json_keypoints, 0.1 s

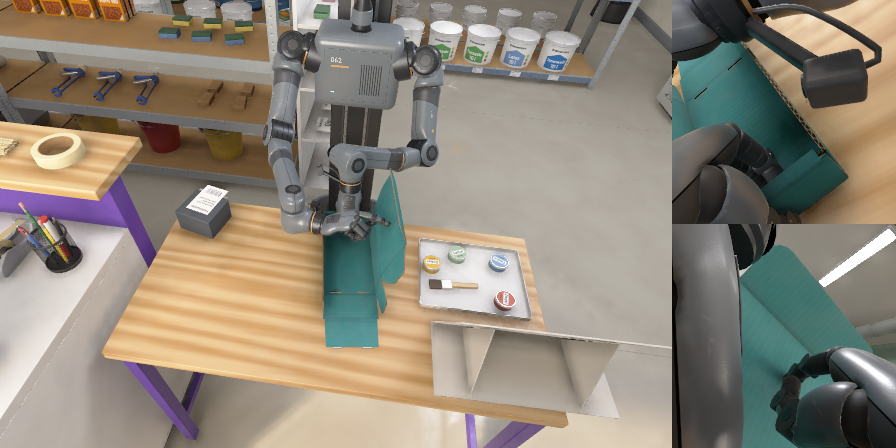R 644 104 909, 10 81 -58, 8 57 82, 0, tips 35 77 95, 30 110 121, 6 40 65, -13 38 59. L 529 15 824, -31 -5 -95, -94 -14 32, 5, tips 17 -40 122, 25 -61 123, 6 -62 124, -14 -61 120. Base. Camera 1391 75 1752, -68 -6 -73, -13 99 3
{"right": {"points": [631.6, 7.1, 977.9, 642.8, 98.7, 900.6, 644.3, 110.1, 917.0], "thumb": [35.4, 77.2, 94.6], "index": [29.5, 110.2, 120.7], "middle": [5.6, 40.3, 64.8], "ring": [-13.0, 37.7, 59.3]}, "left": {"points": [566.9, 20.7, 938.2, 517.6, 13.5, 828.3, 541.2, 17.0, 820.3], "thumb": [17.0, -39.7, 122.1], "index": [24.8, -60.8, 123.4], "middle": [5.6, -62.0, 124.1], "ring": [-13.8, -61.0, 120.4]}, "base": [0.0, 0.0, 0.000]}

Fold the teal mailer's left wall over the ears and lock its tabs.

{"right": {"points": [628.9, -24.9, 987.7, 640.3, 66.2, 909.8, 641.8, 77.7, 926.1], "thumb": [35.3, 77.2, 94.8], "index": [29.7, 110.1, 120.2], "middle": [5.6, 40.0, 64.8], "ring": [-12.8, 37.7, 59.2]}, "left": {"points": [566.8, 19.8, 936.3, 518.9, 13.1, 826.0, 537.6, 15.9, 819.5], "thumb": [21.0, -65.4, 109.2], "index": [23.8, -45.7, 117.5], "middle": [5.6, -54.0, 120.7], "ring": [-13.9, -56.7, 118.9]}}
